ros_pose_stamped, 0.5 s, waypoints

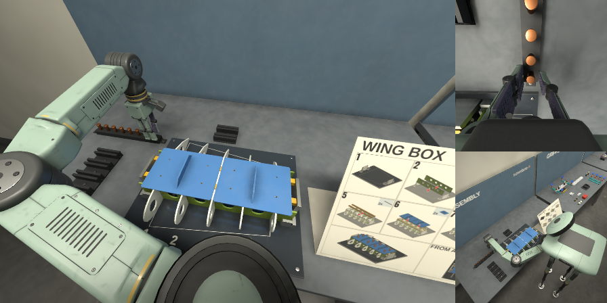R 728 285 34, -1 0 -100, 98 -20 -1, 29. Base. Head 0 49. Camera 234 0 482, 66 0 -75, 0 -100 0
pose: {position: {x: 0.7281, y: 0.2852, z: 0.0337}, orientation: {x: -0.774, y: -0.633, z: 0.002, w: 0.002}}
gripper: {position: 0.0290}
base: {forward: 0.0000, left: 0.0000, turn_left: 0.000}
head: {pan: -0.002, tilt: 0.849}

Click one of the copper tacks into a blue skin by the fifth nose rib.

pose: {position: {x: 0.7277, y: 0.2852, z: 0.0334}, orientation: {x: -0.774, y: -0.633, z: -0.001, w: -0.001}}
gripper: {position: 0.0000}
base: {forward: 0.0002, left: -0.0001, turn_left: 0.000}
